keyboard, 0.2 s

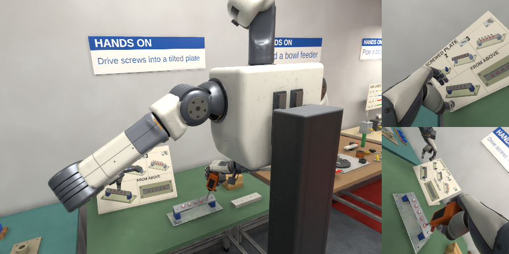R 76 499 906, -20 88 43, -79 -40 46, 36, tips 16 22 124, 21 72 125, 4 73 126, -13 65 121, -28 68 109. L -375 506 945, -16 91 39, 32 42 -85, 50, tips 15 -14 124, 23 -79 126, 6 -79 125, -10 -40 66, -21 -39 59. Base. Camera 701, -1 26 97, 100 5 0

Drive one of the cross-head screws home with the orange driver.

R> i1 q2 l1 x15
